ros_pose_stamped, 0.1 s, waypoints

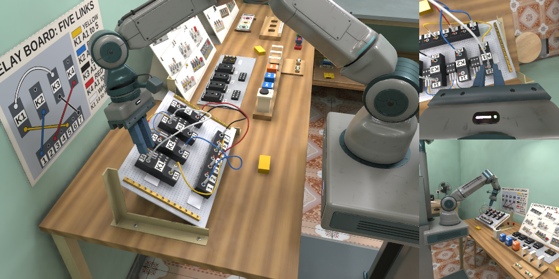R 577 196 178, -28 12 -95, 15 98 8, 17. Base. Camera 280 762 708, 20 -74 -64, -97 -25 -1
pose: {position: {x: 0.5768, y: 0.1962, z: 0.1775}, orientation: {x: -0.070, y: -0.985, z: -0.052, w: 0.145}}
gripper: {position: 0.0167}
base: {forward: 0.0000, left: 0.0000, turn_left: 0.000}

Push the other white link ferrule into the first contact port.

pose: {position: {x: 0.5890, y: 0.1890, z: 0.2375}, orientation: {x: -0.080, y: -0.992, z: -0.045, w: 0.087}}
gripper: {position: 0.0175}
